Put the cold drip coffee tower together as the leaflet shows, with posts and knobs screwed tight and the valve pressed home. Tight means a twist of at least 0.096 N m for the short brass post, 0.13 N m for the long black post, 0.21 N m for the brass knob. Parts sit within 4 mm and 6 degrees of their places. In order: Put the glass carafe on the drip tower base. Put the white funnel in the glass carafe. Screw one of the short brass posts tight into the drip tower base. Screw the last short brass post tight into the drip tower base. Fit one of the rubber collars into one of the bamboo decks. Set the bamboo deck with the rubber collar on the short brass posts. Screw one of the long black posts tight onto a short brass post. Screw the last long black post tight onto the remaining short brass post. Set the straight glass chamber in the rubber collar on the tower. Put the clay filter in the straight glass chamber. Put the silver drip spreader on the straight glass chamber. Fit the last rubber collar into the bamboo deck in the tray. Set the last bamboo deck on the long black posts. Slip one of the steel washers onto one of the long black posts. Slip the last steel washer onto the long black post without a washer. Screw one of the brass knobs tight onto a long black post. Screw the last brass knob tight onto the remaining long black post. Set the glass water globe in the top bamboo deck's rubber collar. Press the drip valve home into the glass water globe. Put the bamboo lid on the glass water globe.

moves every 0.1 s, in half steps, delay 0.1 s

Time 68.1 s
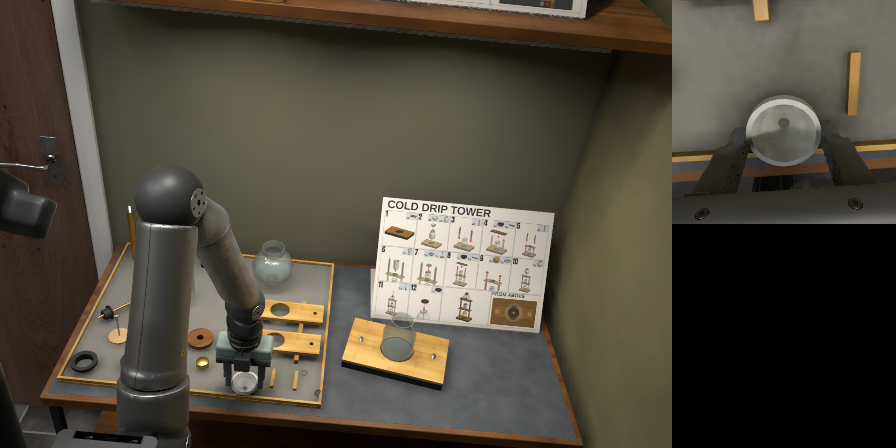C535 R476772484500600499600500496057e453633451

R510454508
R521446511
R539444517
R557444522
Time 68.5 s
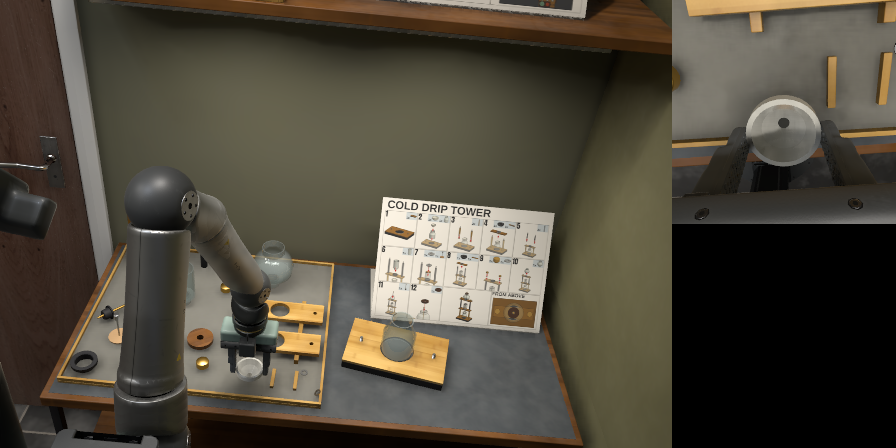C535 R479762486500600500600500496057e451629444

R566448524
R568448524
R569448525
R571452527
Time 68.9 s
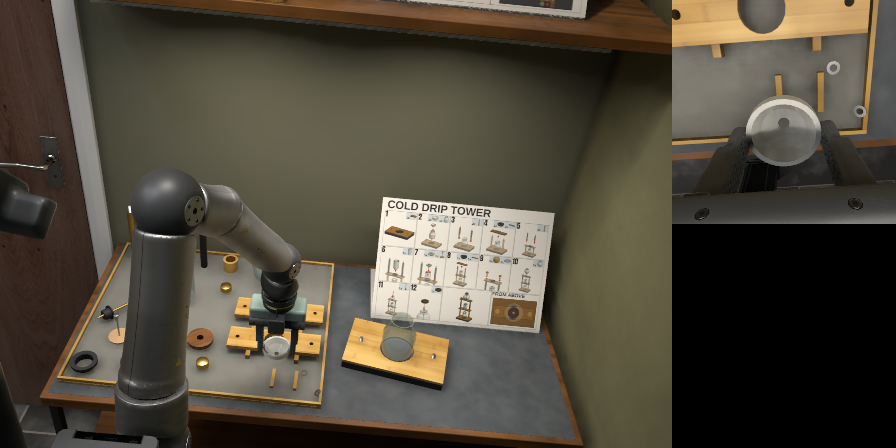C535 R494750491500600499600500496057e454628440

R575464526
R579476527
R582486530
R583490532
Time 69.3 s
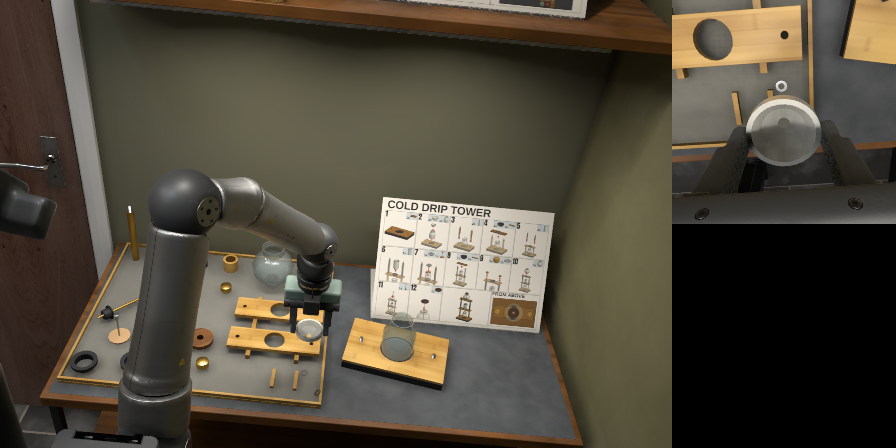C535 R508743497499600499600501496057e459630444

R582490530
R584490530
R585492532e538536544
R585492532
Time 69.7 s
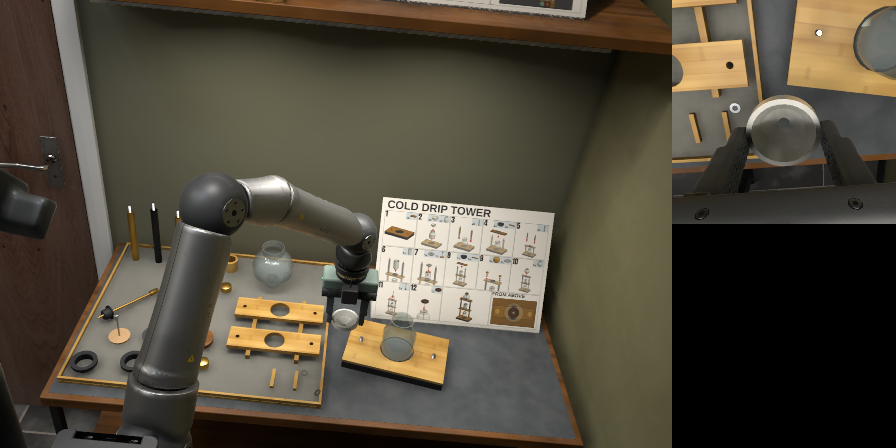C535 R527741503499600499600501496057e468636453

R585490532
R584490530
R574496528
R564504523
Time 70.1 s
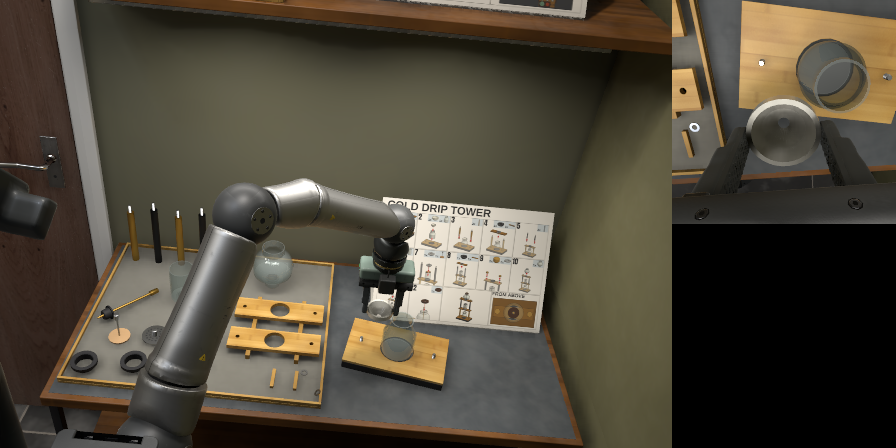C535 R548738511499600499600501496057e478645461

R552512517
R540516512
R527516509
R520512505
